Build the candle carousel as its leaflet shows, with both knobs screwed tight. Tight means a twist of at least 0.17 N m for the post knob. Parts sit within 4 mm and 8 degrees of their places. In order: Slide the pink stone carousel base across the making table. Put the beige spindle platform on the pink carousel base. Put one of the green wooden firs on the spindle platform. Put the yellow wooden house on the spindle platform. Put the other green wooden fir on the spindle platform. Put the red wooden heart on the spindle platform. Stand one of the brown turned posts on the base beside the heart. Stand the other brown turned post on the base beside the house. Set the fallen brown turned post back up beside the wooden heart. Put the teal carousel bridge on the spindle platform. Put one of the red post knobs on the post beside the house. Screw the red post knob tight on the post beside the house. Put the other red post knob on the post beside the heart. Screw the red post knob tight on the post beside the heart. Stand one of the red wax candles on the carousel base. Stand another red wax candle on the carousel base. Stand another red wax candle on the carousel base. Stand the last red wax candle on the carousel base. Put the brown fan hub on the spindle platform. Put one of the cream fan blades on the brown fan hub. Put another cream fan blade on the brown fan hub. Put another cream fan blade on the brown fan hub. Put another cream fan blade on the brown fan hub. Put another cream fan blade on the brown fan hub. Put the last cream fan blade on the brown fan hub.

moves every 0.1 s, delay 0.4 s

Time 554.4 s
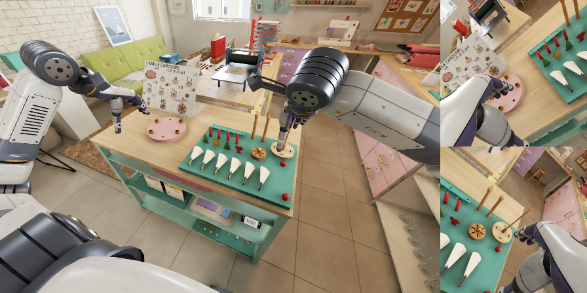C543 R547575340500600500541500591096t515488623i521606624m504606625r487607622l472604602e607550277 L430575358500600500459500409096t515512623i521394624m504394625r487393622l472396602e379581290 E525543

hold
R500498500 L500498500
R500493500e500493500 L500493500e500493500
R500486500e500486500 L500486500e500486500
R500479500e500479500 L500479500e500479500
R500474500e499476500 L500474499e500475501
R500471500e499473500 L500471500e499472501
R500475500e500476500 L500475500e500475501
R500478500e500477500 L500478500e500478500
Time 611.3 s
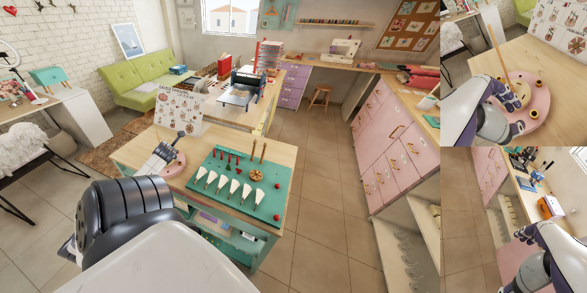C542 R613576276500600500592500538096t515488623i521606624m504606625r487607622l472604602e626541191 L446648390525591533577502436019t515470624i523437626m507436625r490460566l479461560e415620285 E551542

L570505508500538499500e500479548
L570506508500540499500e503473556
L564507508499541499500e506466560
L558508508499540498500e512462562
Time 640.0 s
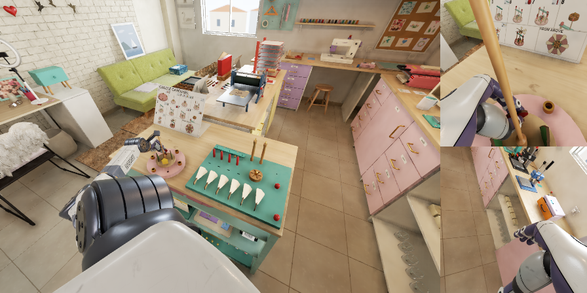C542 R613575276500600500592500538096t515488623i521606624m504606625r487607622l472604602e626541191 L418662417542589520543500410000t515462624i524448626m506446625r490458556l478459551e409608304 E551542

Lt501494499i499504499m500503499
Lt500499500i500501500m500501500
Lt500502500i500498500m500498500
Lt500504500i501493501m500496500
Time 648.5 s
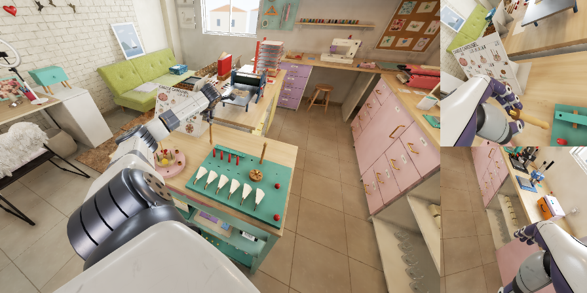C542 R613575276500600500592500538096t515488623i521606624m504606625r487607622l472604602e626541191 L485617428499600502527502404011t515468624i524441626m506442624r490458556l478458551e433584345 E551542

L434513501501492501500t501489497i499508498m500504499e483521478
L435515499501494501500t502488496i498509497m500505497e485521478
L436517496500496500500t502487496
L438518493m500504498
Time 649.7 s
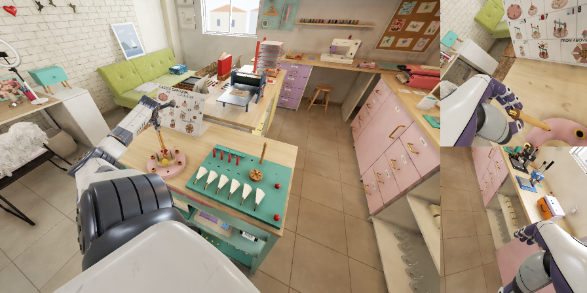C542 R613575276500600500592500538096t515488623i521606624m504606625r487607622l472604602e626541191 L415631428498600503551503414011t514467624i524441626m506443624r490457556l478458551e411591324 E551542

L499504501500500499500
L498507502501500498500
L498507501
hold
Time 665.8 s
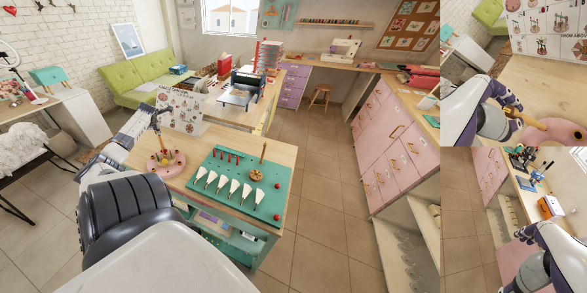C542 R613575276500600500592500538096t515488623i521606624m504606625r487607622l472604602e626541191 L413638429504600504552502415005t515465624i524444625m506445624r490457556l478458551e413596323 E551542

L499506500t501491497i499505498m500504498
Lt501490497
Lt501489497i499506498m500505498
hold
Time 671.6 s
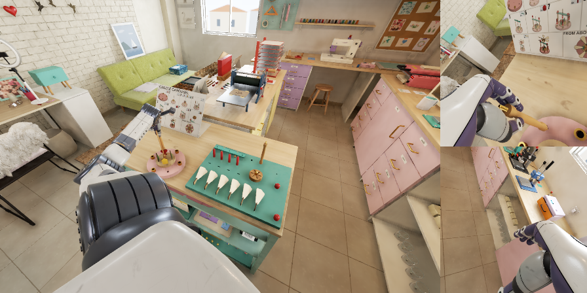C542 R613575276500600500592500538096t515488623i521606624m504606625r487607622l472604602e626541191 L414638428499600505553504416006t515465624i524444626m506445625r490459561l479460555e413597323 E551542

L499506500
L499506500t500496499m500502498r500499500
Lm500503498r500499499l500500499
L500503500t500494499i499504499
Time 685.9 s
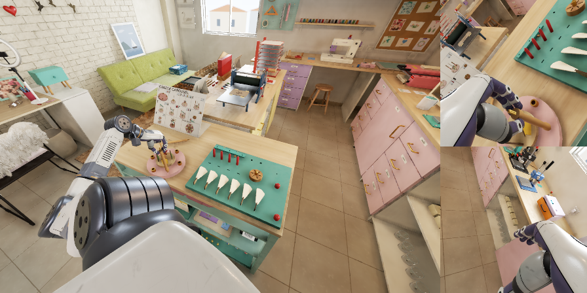C542 R613575276500600500592500538096t515488623i521606624m504606625r487607622l472604602e626541191 L428635389502600504425504434011t515467624i524440625m506442625r490457556l478458551e404606295 E551542

hold
hold
hold
Lt501493498i499505499m500503499
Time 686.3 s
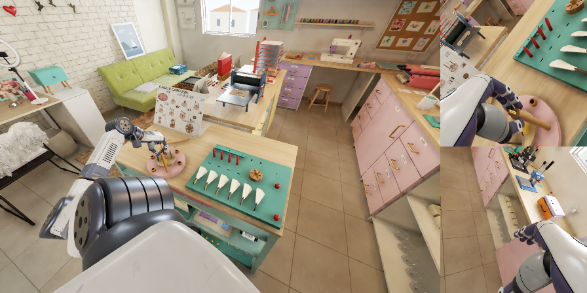C542 R613575276500600500592500538096t515488623i521606624m504606625r487607622l472604602e626541191 L428637389501600504425504434011t515467624i524440625m506442625r490457556l478458551e405607294 E551542

Lt500498500i500502500m500501500
Lt500501500i500499500m500499500
Lt500503500i500497500m500497500
Lt500505500i500495500m500495500
Lt500515499i500485499m500483499r500502504l501502502
Lt500511500i499487500m500486500r500501503l500502505
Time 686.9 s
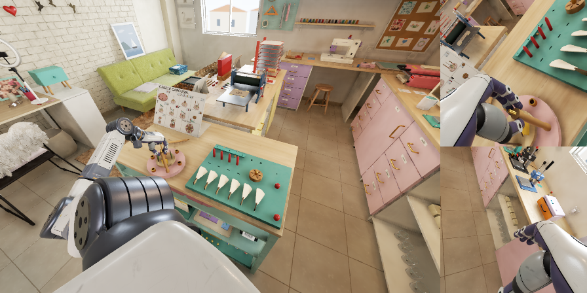C542 R613575276500600500592500538096t515488623i521606624m504606625r487607622l472604602e626541191 L428638389502600504425504434012t515468624i524440626m507441626r490457556l478458551e405607294 E551542

Li499492500r500502506l500501504
Lm500498500r500500504l500501503
Lr500500504l500500502
Lr500500502
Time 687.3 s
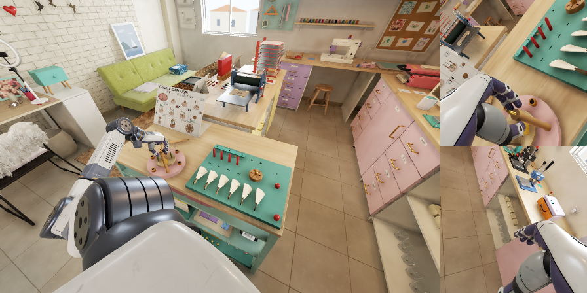C542 R613575276500600500592500538096t515488623i521606624m504606625r487607622l472604602e626541191 L428638389502600504425504434027t515475624i524433626m507433626r490458557l478459552e405607294 E551542

Lr500500502l501500502
L500498500r500500502
L499488500l500500502
L500477500r500501501
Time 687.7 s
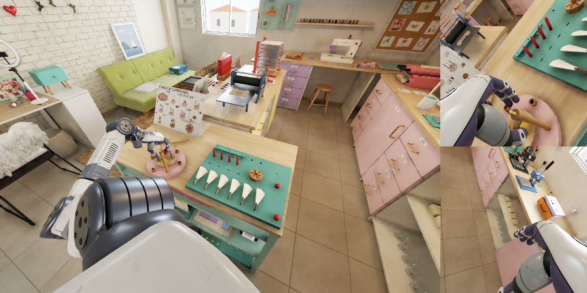C542 R613575276500600500592500538096t515488623i521606624m504606625r487607622l472604602e626541191 L428638389502600504425504434042t514482624i524425626m507425625r490459563l478461556e405607294 E551542

L507473498l500500501
L517477497
L532484501
L546491508499498500500
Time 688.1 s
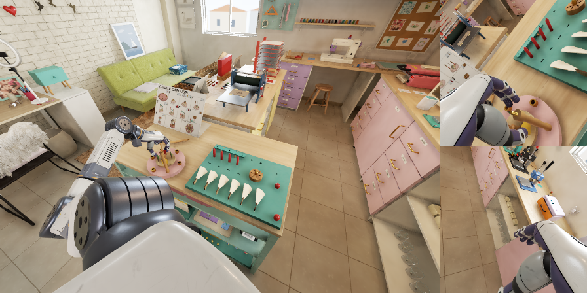C542 R613575276500600500592500538096t515488623i521606624m504606625r487607622l472604602e626541191 L428635389502600504425504434042t515482624i524425626m507425625r490459565l479461559e405607294 E551542

L557498518499496500500
L562503525499493500500
L561508530500492500500
L559511532500492500500
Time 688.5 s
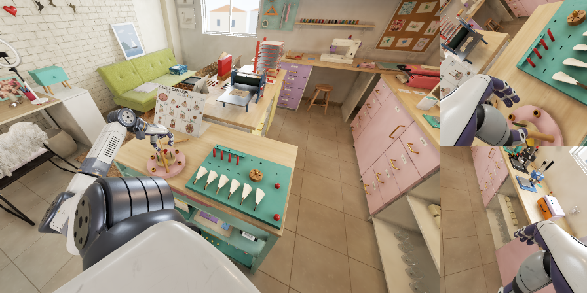C542 R613575276500600500592500538096t515488623i521606624m504606625r487607622l472604602e626541192 L437627389501600504425504434042t515482624i523425626m507425625r490460566l479461559e404605297 E551542

L556516534500492500500
L555520535500492500500
L554525535500492500500
L552528534500492500500
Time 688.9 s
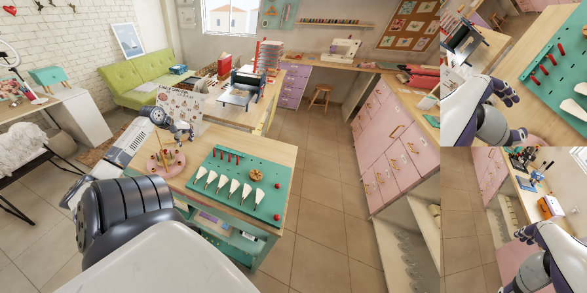C542 R613575276500600500592500538096t515488623i521606624m504606625r487607622l472604602e625541191 L461628399501600503432502427042t515482624i523425626m507425625r490460566l479461559e408603309 E551542

L552533534500491500500
L551537533500491499500
L548540529500491499500
L544542524500491500500
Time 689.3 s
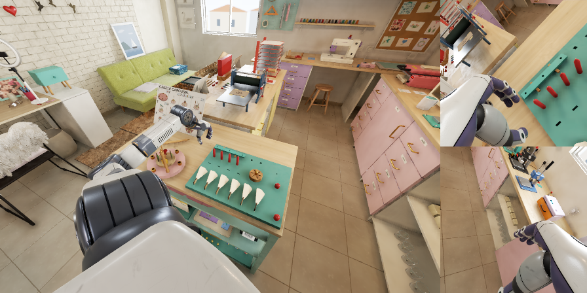C542 R613575276500600500592500538096t515488623i521606624m504606625r487607622l472604602e626541192 L483637413500600501440501420042t515482624i523425626m507425625r490460566l479461559e418600326 E551542

L534538516500492500500
L522529509500494500500
L510517503
hold
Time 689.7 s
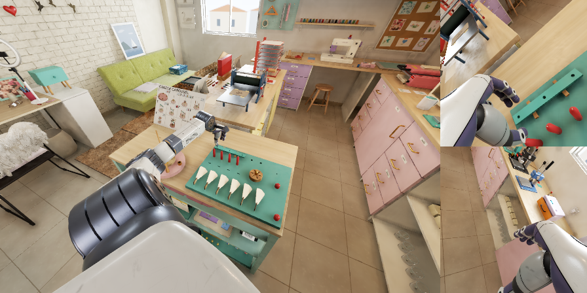C542 R613575276500600500592500538096t515488623i521606624m504606625r487607622l472604602e626541191 L502651426500600500451500413042t515482624i523425626m507425625r490460566l479461559e439604337 E551542

L500501500
hold
hold
hold
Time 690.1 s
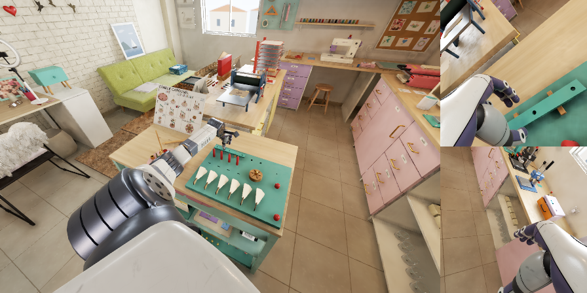C542 R613575276500600500592500538096t515488623i521606624m504606625r487607622l472604602e625541191 L510661429500600499457500410042t515482624i523425626m507425625r490460566l479461559e454609339 E551542

L500511501t500502500i500498500m500498500
L500521502
L501525502
L500521502
L500513501
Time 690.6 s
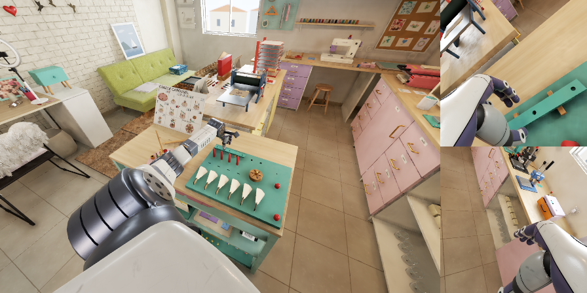C542 R613575276500600500592500538096t515488623i521606624m504606625r487607622l472604602e625541191 L510661429500600500457500410042t515482624i523425626m507425625r490460566l479461559e454609339 E551542

hold
hold
hold
hold
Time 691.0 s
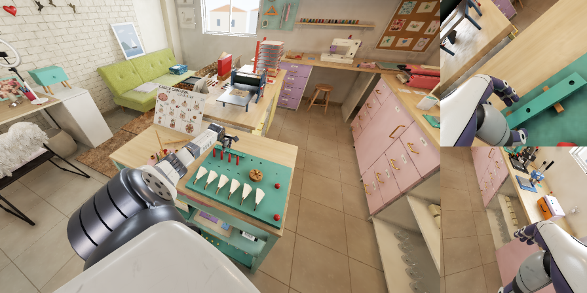C542 R613575276500600500592500538096t515488623i521606624m504606625r487607622l472604602e626541191 L510670430500600500457500410046t514484624i524423626m507423625r490460566l479461559e458610339 E551542

Lt501487500i500512500m500512500
hold
Lt500488500i500512500m500513500
Lt500498499i500503499m500502499
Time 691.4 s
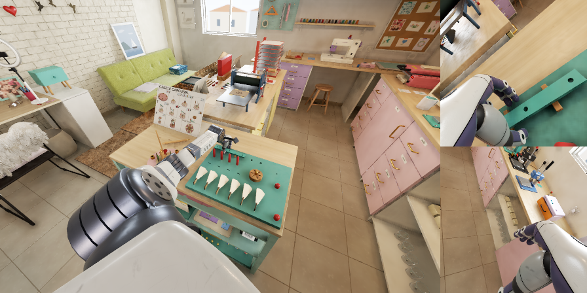C542 R613575276500600500592500538096t515488623i521606624m504606625r487607622l472604602e626541192 L510671430500600500457500410046t514484624i524423626m507423625r490460566l479461559e458611339 E551542

Lt500493498i500504498m499503498r500500498l500500498
Lt501486496i499506498m499505497r500500497
Lt501485496i499507498m500506498l501500497
Lm500506498r500500497
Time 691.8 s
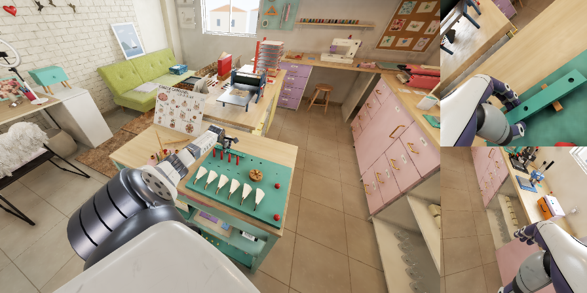C542 R613575276500600500592500538096t515488623i521606624m504606625r487607622l472604602e626541191 L510671430500600500457500410022t515472625i524435626m507435626r490460566l479461559e458611339 E551542

L500498500i499508498m500507498r500500497l501499498
L500494500l500500498
L497489501t502487496r500500497l500500498
L492483502
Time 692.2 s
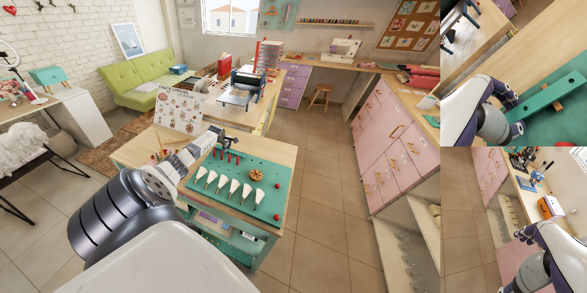C542 R613575276500600500592500538096t515488623i521606624m504606625r487607622l472604602e626541191 L510671430500600500457500410020t515470624i524436625m506435624r490460563l479461557e458611339 E551542

L483478503r499499497l500499498
L474474503
L463471504500502500500
L454468503500506500500r500499499l500499498
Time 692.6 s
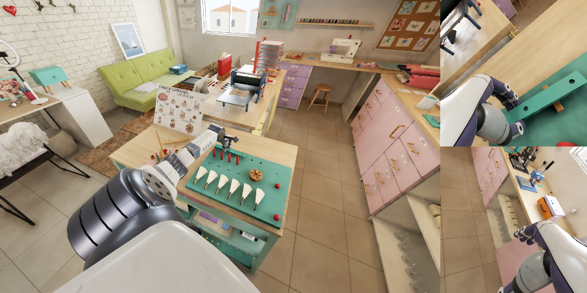C542 R613575276500600500592500538096t515488623i521606624m504606625r487607622l472604602e626541191 L510669430500600500457500410019t515470624i524436625m506436625r491460560l479460554e457610339 E551542

L448465501500511499500
L444463498500516499500
L444464495500519499500r500499499
L444464493501520499500
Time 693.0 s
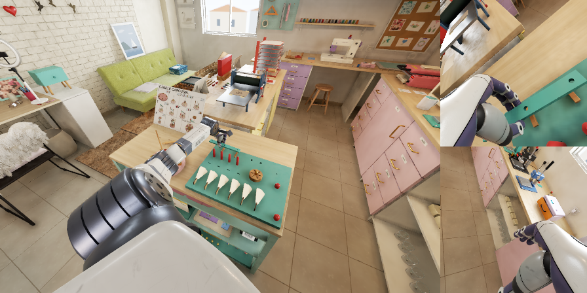C542 R613575276500600500592500538096t515488623i521606624m504606625r487607622l472604602e625541191 L500659431500600500456500410019t515470624i524436625m506436625r490459557l478459553e447607339 E551542

L444465491500520499500
L443465490500519499500
L442465488500520499500
L442466485500520499500
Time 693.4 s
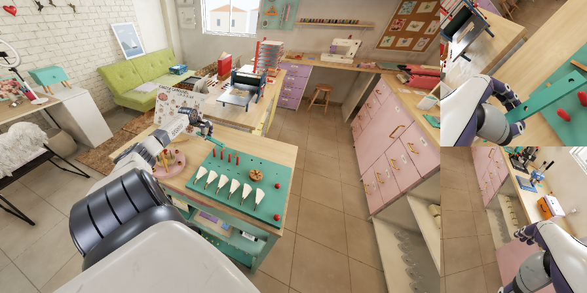C542 R613575276500600500592500538096t515488623i521606624m504606625r487607622l472604602e626541191 L479645431501600501439501420019t515470624i524436625m506436625r490458556l478459551e430597337 E551542

L443466483500520500500
L443465482500519500500
L445466480499515500500
L447467479499509500500
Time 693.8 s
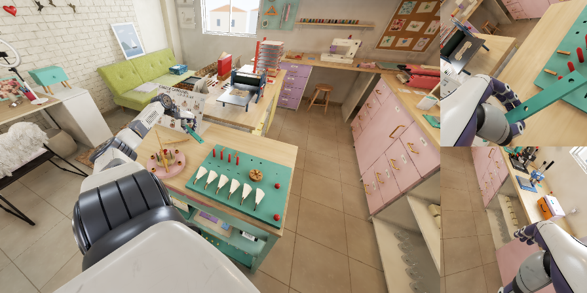C542 R613575276500600500592500538096t515488623i521606624m504606625r487607622l472604602e626541191 L456630427502600502420503440019t515470624i524436625m506436625r490458556l478459551e419589334 E551542

L454474481
L465483485
L479492491
L491498496
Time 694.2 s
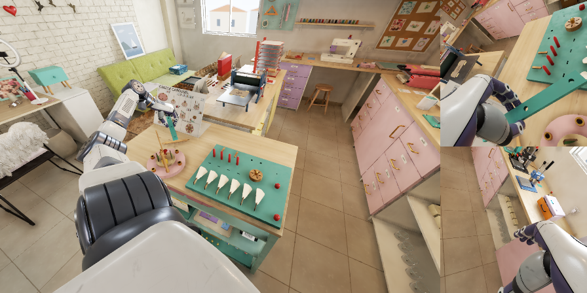C542 R613575276500600500592500538096t515488623i521606624m504606625r487607622l472604602e626541191 L434616420504600503408504462019t515470624i524436625m506436625r490458556l478459551e415582333 E551542

L498500499499500500500
L500501500
hold
L499501500499500501500
